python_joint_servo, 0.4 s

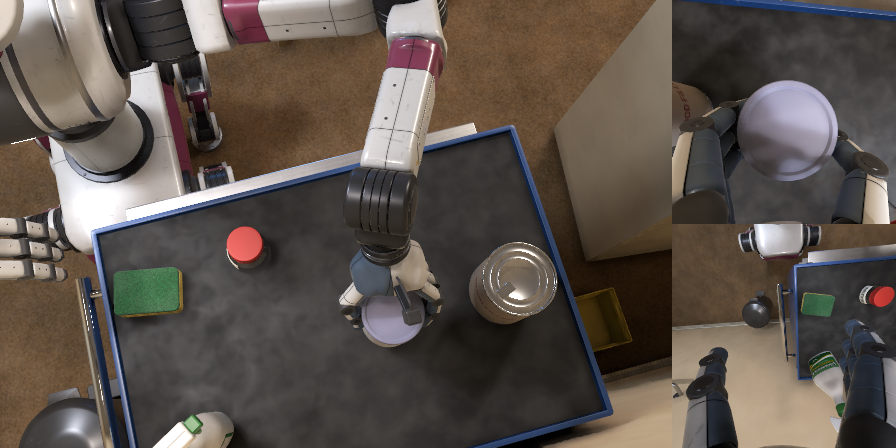R joints 170 6 65 73 -27 -99 -32, 460 3 1256, 0 0 -100, 0 100 0, 126, tips 0 -75 145, 23 74 147, 0 74 147, -23 74 147. L joints 153 74 61 104 -87 -81 118, 596 443 1053, 43 0 -90, 0 -100 0, 72, tips 0 47 145, 23 -38 147, 0 -42 147, -23 -36 147. Torso joints 129. Camera 692 338 2023, -23 6 -97, 26 97 0
right.servo_j([2.966, 0.107, 1.140, 1.281, -0.463, -1.734, -0.562])
right.gripper.move(0.126)
right.move_thumb(0.000, -0.075, 0.145)
right.move_index(0.023, 0.074, 0.147)
right.move_middle(0.000, 0.074, 0.147)
right.move_ring(-0.023, 0.074, 0.147)
left.servo_j([2.664, 1.295, 1.072, 1.822, -1.512, -1.414, 2.067])
left.gripper.move(0.072)
left.move_thumb(0.000, 0.047, 0.145)
left.move_index(0.023, -0.038, 0.147)
left.move_middle(0.000, -0.042, 0.147)
left.move_ring(-0.023, -0.036, 0.147)
torso.move(0.129)

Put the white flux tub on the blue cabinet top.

right.servo_j([2.966, 0.108, 1.140, 1.282, -0.463, -1.733, -0.562])
left.servo_j([2.738, 1.408, 1.080, 1.984, -1.527, -1.502, 2.127])
left.gripper.move(0.057)
left.move_thumb(0.000, 0.030, 0.143)
left.move_index(0.023, -0.028, 0.146)
left.move_middle(0.000, -0.031, 0.146)
left.move_ring(-0.023, -0.025, 0.145)
